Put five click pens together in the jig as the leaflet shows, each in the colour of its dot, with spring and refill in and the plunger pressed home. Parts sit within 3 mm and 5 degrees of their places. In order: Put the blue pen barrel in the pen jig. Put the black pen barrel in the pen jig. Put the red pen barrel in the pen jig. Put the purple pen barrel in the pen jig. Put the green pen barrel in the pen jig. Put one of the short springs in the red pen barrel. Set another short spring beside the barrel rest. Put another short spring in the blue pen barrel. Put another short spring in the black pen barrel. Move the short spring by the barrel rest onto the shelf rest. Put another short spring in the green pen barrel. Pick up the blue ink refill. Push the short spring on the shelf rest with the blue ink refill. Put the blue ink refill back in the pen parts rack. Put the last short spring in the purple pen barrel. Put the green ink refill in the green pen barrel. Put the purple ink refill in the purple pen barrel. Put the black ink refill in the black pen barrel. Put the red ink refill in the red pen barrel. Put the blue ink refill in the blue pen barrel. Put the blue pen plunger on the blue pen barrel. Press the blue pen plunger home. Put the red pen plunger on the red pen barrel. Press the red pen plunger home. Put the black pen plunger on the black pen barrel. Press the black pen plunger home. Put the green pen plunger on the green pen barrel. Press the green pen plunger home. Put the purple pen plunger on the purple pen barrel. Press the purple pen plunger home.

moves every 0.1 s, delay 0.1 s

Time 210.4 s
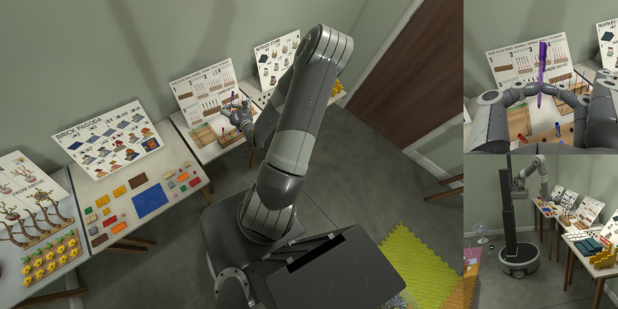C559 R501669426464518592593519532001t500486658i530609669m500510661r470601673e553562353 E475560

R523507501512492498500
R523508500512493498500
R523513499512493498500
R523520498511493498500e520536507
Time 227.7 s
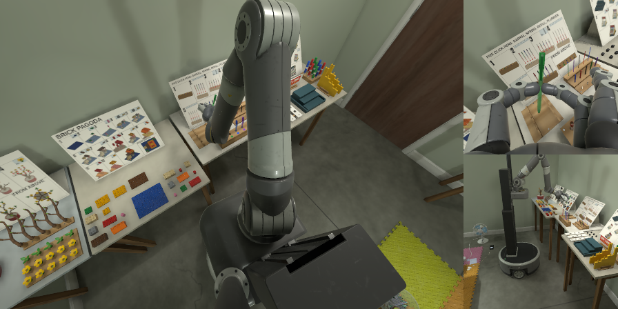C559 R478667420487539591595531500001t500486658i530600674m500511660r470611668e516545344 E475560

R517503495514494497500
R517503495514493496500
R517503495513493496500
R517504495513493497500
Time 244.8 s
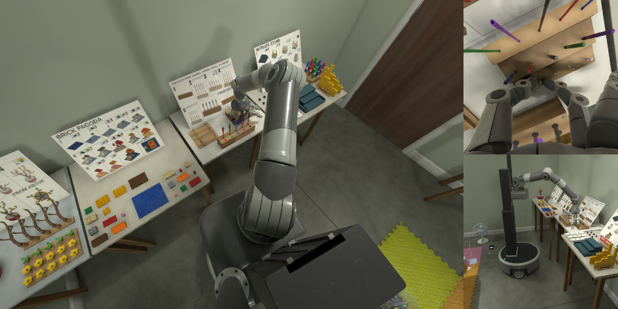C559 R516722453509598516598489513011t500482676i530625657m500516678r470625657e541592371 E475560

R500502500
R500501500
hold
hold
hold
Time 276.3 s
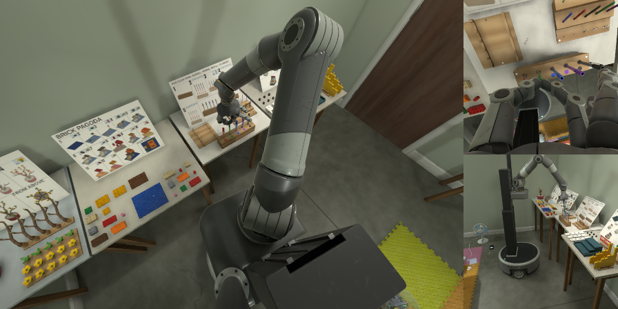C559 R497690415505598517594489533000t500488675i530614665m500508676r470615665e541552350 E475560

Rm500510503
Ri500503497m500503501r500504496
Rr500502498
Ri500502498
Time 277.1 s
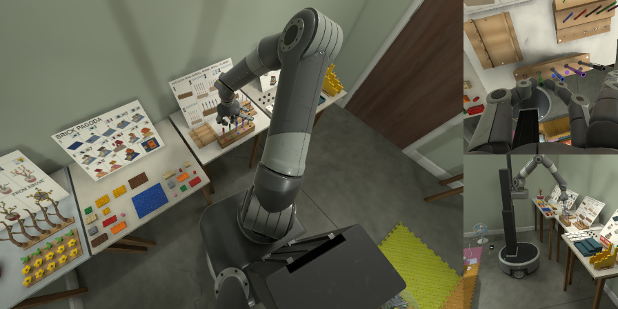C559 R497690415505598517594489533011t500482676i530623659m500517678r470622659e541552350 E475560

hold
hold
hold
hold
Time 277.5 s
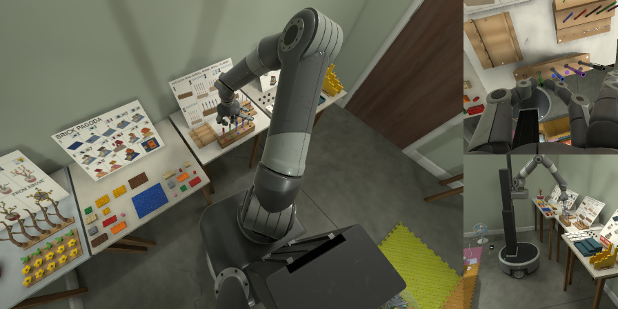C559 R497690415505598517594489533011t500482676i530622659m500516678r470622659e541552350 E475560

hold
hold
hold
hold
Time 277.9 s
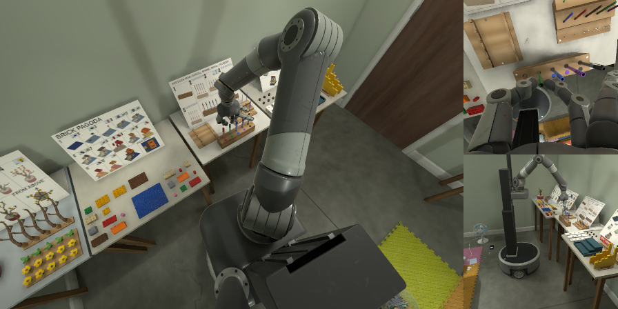C559 R497690415505598517594489533011t500482676i530622659m500516678r470622659e541552350 E475560

hold
hold
hold
hold
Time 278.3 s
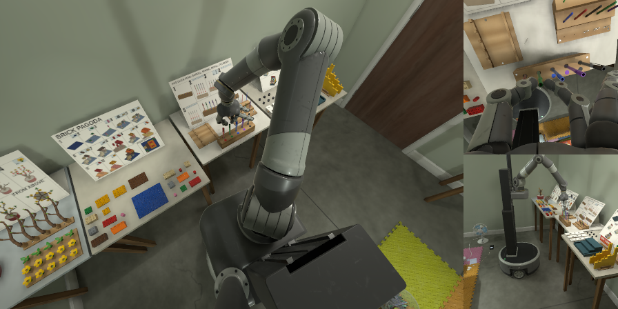C559 R497690415505598517594489533011t500482676i530622659m500516678r470622659e541552350 E475560

hold
R503491505
R507483512500501500500
R514485522499503500500
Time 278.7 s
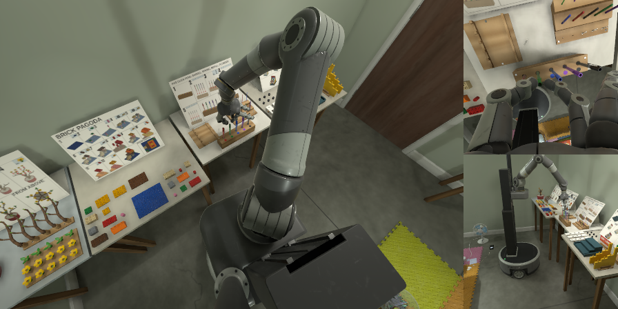C559 R498688416505598517594489533011t500482676i530622659m500516678r470622659e541552349 E475560

R518493532498504500500
R521499537498504500500e510520514
R522500537498504499500e508522515
R522501536498504499500e505522516
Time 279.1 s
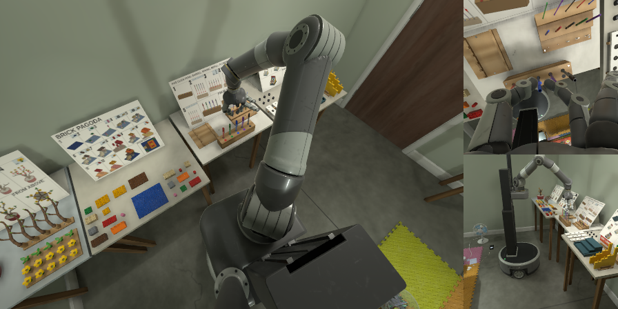C559 R507685430506599514595490528011t500482676i530622659m500516678r470622659e545556352 E475560

R521504536498504499500e502523517
R520509535499504499500e500526517
R520513534499503499500
R518517532500503500500
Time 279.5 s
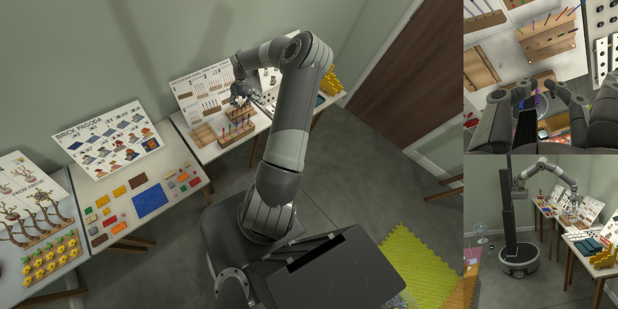C559 R516688445508599510597490523011t500482676i530622659m500516678r470622659e546567359 E475560

R515521530500502500500
R512529524
R508535517
R505537509
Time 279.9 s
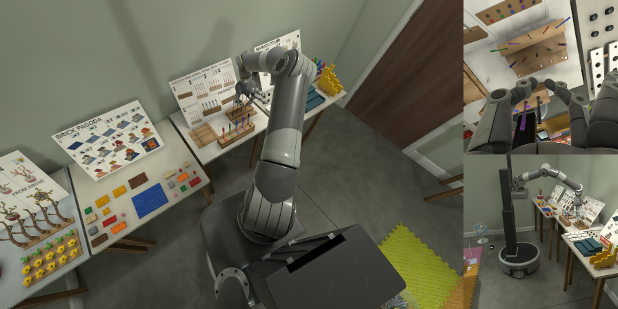C559 R522699457508599508597490521011t500482676i530622659m500516678r470622659e545582367 E475560

R502536503e500524507
R500531501e501520505
R500526501e500516504
R499521500e499513503
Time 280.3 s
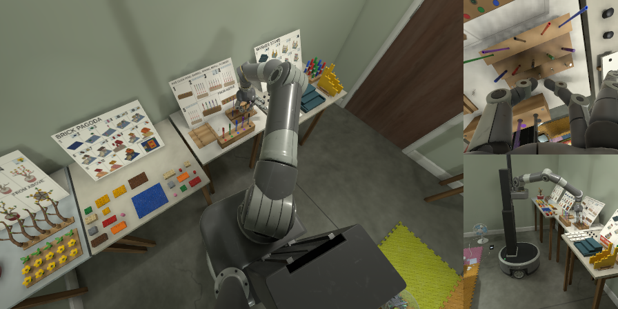C559 R523713459509599509597490521011t500482676i530622659m500516678r470622659e544594371 E475560

R500518500
R500510500
hold
hold
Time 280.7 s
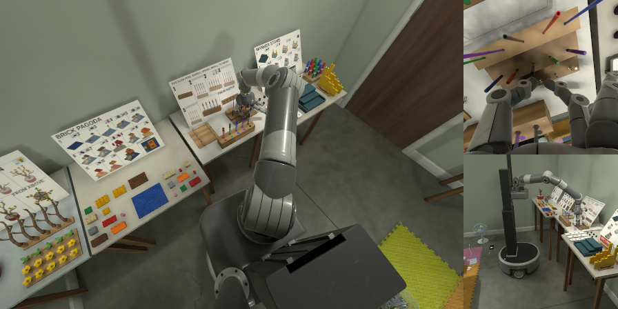C559 R523719459509599509597490521011t500482676i530622659m500516678r470622659e543599372 E475560

hold
hold
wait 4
R502502499
R503505498
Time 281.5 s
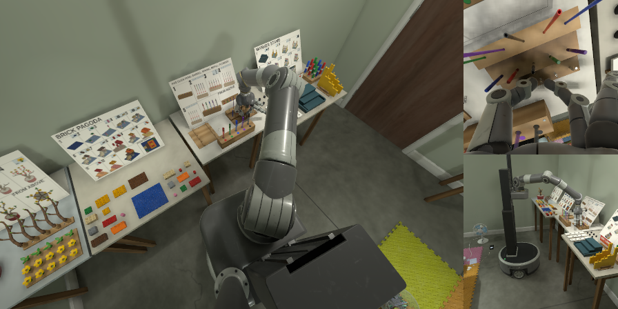C559 R523719459509599510597490521011t500482676i530622659m500516678r470622659e543598372 E475560

R502507499
R500506500
R499504500
R500502499
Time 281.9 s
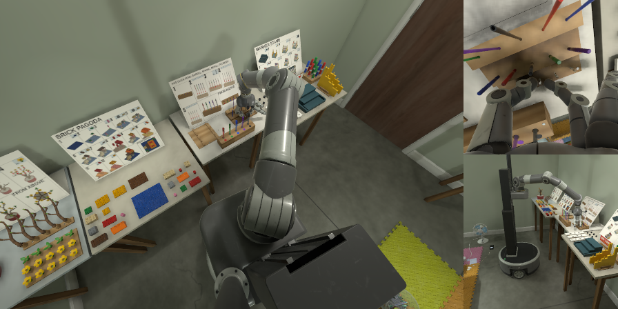C559 R524722459509599509597490521011t500482676i530622659m500516678r470622659e544600372 E475560

hold
hold
hold
R500500500
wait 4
Rt500506500i500503498m500494500r500503497
hold
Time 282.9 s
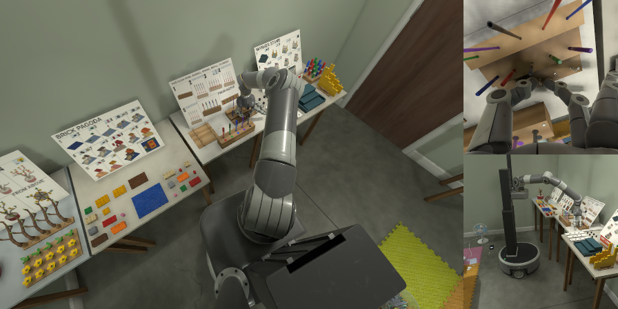C559 R524723458509599509597490521011t500482676i530622659m500516678r470622659e544600372 E475560

Rm500494500
Rt500506500m500494500r500503497
Rt500502499i500500501m500496498r500502498
Rt500503498i500494505m500495497r500499500
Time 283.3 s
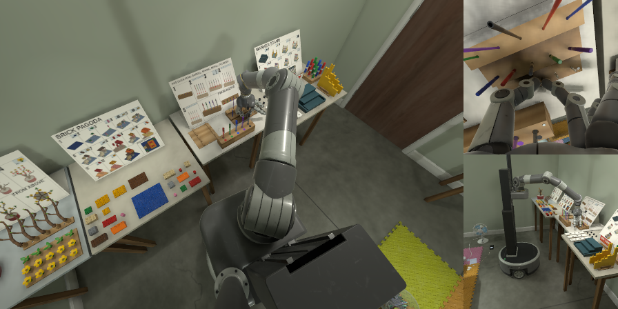C559 R524723458509599509597490521001t500487676i530624657m500511679r470621660e544600372 E475560

Ri500493506r500498501
Rr500499501
Rr500501499
hold
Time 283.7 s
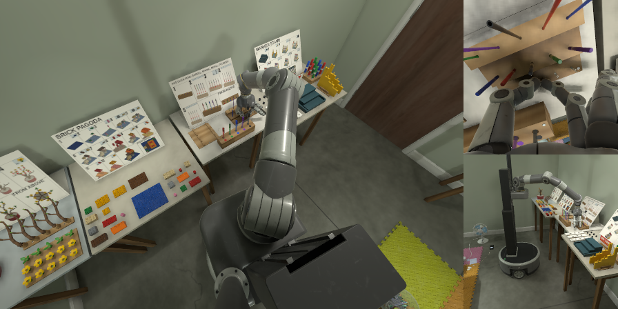C559 R524723458509599509597490521000t500487676i530614666m500511678r470616665e544600372 E475560

Ri500503498r500500499
Rr500497502
Rr500495504
Ri500501499r500494504
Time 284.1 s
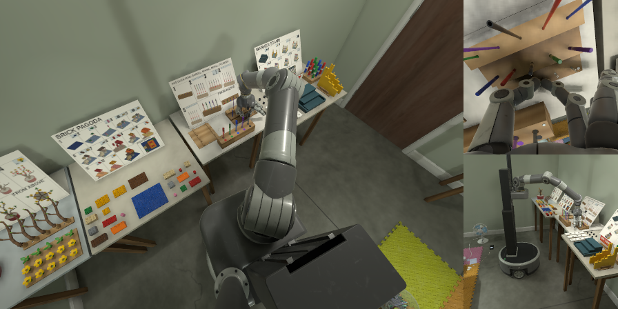C559 R524723458509599509597490521000t500487676i530616664m500511678r470615664e544600372 E475560

Rt500501499m500498499r500498501
Rt500501500m500499500r500502498
Rt500499500m500501500r500505497
Rt500497500m500503500
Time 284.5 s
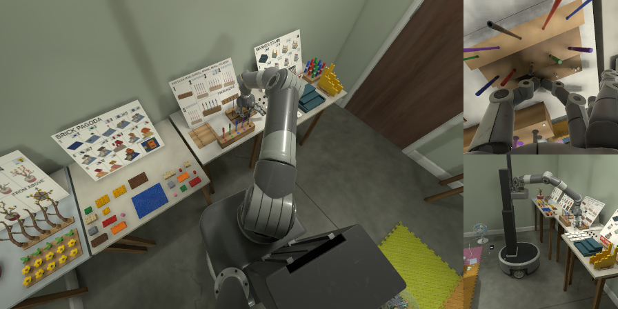C559 R524723458509599509597490521001t500487676i530616664m500511678r470613666e544600372 E475560

Rt500497500i500500501m500503500
hold
Rt500498500i500502499r500502498
Ri500505495m500501500r500505495
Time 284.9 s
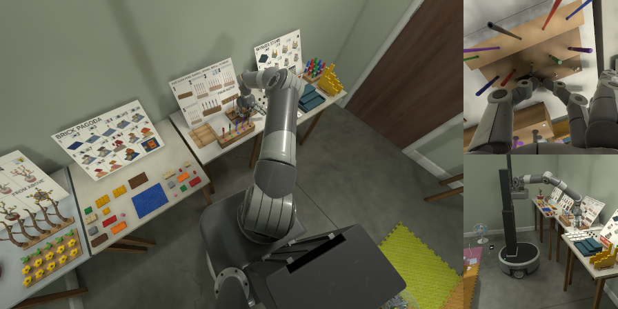C559 R524723459509599510597490521006t500484676i530615665m500514678r470616664e544600372 E475560

Ri500506495r500507494
Ri500507494r500506495
Ri500505496r500504497
Ri500503497r500502498
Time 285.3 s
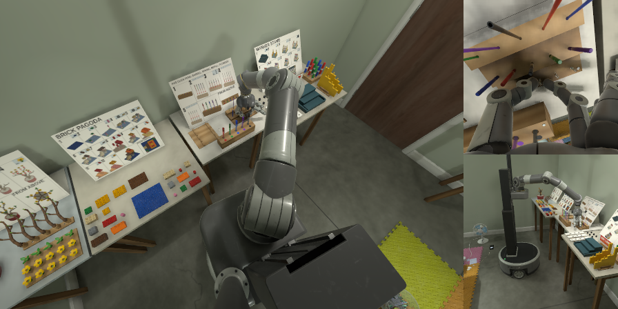C559 R524723458509599509597490521008t500483676i530623659m500515678r470623658e544600372 E475560

hold
Ri500501499r500501499
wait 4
R499500500
R499500501
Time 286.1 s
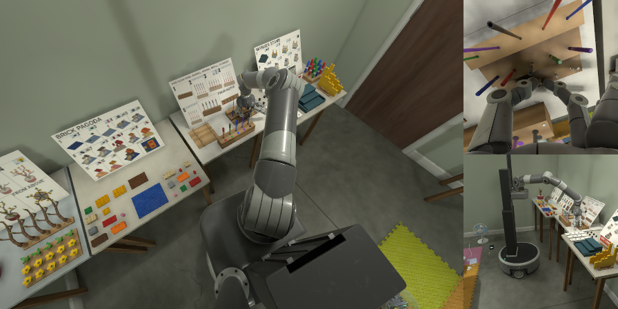C559 R524723458509599509597490521008t500483676i530625657m500515678r470625657e544600372 E475560

hold
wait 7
Rt500505500m500495500
hold
Rt500505500m500495500
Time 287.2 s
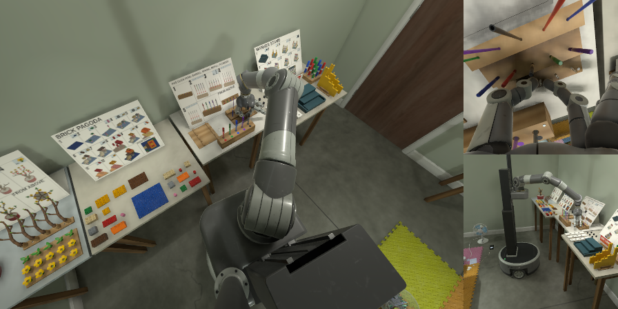C559 R524723459509599509597490521007t500484676i530625657m500514678r470625657e543600372 E475560

Rt500502500m500498500
Rt500502499i500498502m500495498r500498502
Rt500503498i500493506m500493496r500493506
Rt500504498m500492496r500493506
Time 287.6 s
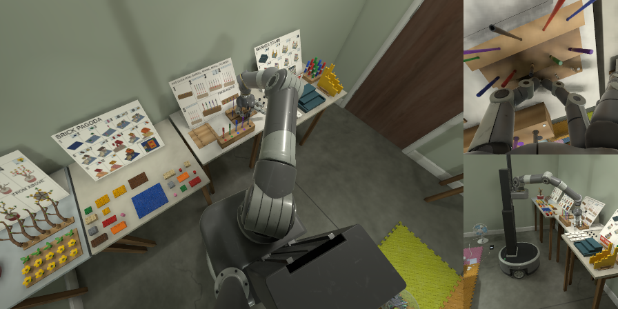C559 R524723459509599509597490521001t500487676i530625657m500512679r470625657e543600372 E475560

Ri500493506m500493497r500492506
Ri500492506m500494498r500492506
Rr500492506
Ri500497502r500492505
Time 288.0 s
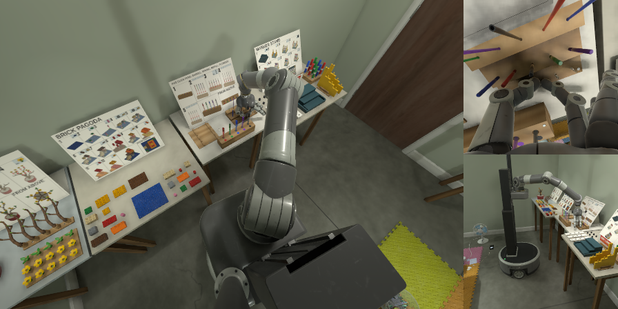C559 R524723459509599509597490521000t500487676i530616664m500510678r470615664e543600372 E475560

Rt500505499i500497502r500494504
Ri500496502r500496503
hold
Rt500504498i500496502m500493498r500498501
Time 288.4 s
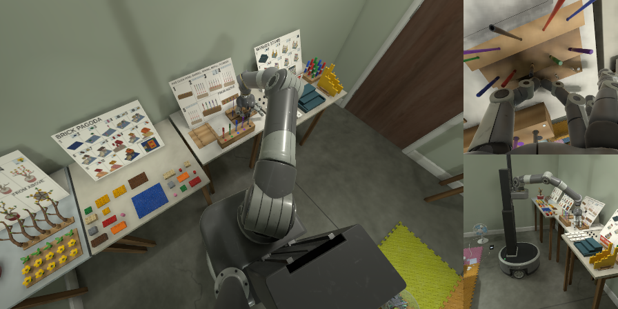C559 R524723459509599509597490521000t500487676i530611668m500510678r470608670e543600372 E475560

Ri500497502r500500499
hold
R499498499r500499500
R499495499
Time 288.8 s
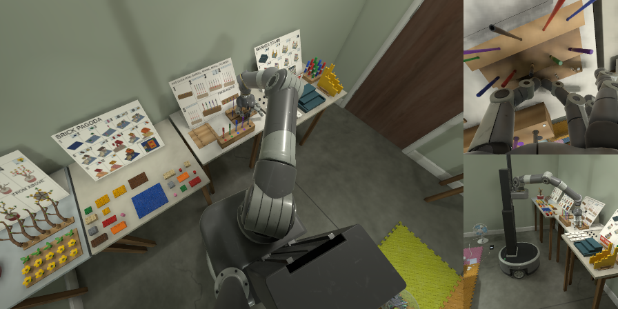C559 R524723459509599509597490521000t500488676i530606670m500511679r470606670e543600372 E475560

R500491500
R500487500
R499481500
R499473500
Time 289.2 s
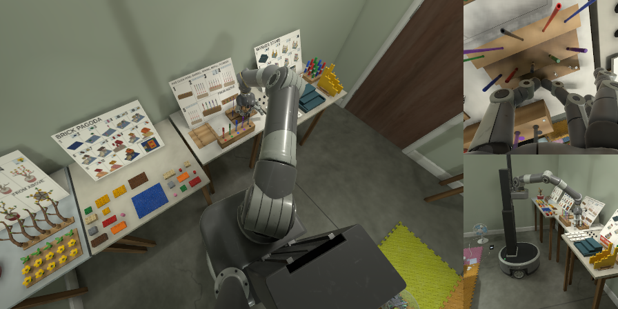C559 R523719459509599510597489521000t500488676i530606671m500510679r470605671e543597372 E475560

R498466499e503477494
R497461496e504474492
R494459492e502470490
R490459488e500468488
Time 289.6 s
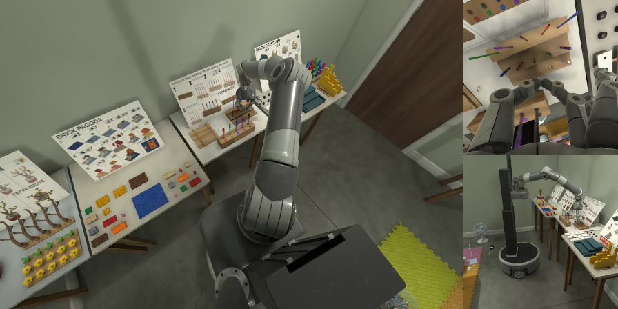C559 R523705458509599510597489521000t500488676i530606671m500510679r470605671e545588369 E475560

R488462483500499500500e501467486
R488468476e502467484
R488473471499499500500e502467482
R487479467e502470482
